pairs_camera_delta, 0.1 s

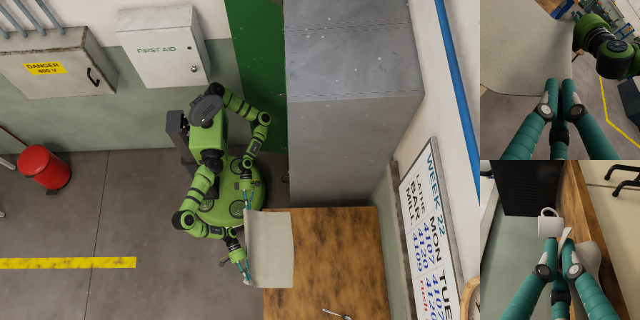R 36 574 2031, 39 88 -27, -53 46 72, 6. L 40 247 2169, 5 97 -23, -43 -18 -88, 6. Camera 2159, -12 -39 -91

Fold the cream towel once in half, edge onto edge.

R: position x=-3 y=-4 z=-14 rotation rx=-3.7 ry=-7.8 rz=+4.3 grip=-5 | L: position x=-5 y=-6 z=-13 rotation rx=+0.2 ry=-9.6 rz=+1.9 grip=-5
